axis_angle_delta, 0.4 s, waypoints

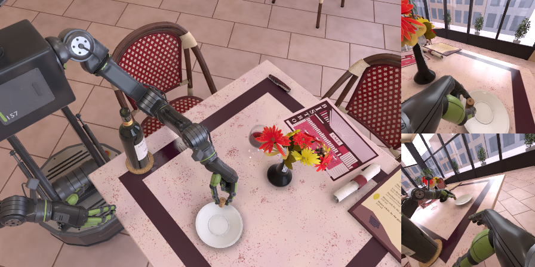R 412 18 101, -20 82 -54, 97 23 -1, 96, tips 15 -12 123, 21 105 125, 4 107 125, -13 107 122, -28 104 102. L 651 312 75, 48 -48 -73, -72 -70 -1, 6, tips 16 -31 124, 16 -60 125, 7 -45 63, -10 -43 56, -22 -41 51. Camera 882 4 1050, -40 36 -84, 64 77 2

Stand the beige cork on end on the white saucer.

right position: 0.0 0.0 0.0; thumb: 0.0 -0.1 0.0; index: 0.0 0.2 0.0; middle: 0.0 0.0 0.0; ring: 0.0 0.0 0.0; little: 0.0 0.0 -0.1
left position: 3.6 -3.5 -0.7; rotation: -0.41 -0.35 -0.84 0.9; gripper: 0.0; thumb: 0.1 -1.2 -0.3; index: 0.2 1.0 -0.3; middle: 0.0 0.0 0.0; ring: 0.0 0.1 0.0; little: 0.0 0.0 0.0
